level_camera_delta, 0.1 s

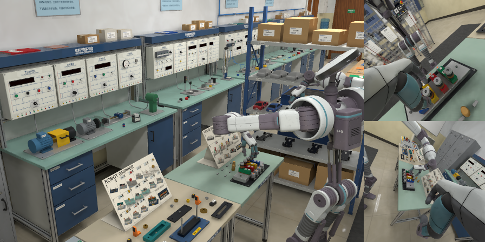R 881 785 2517, -1 100 0, -93 0 -36, 22, tips 24 29 133, 25 88 135, 9 54 92. L 472 1047 2195, -1 100 0, -65 0 76, 39, tips 21 -28 153, 33 -88 155, 9 -88 155. Base. Camera 1169, 0 34 94, 100 0 0

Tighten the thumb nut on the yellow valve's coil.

R500500500500500500501t500500500i500500500m500499500 L499500500500481500501t500500501i500500500m500500500 B500500500
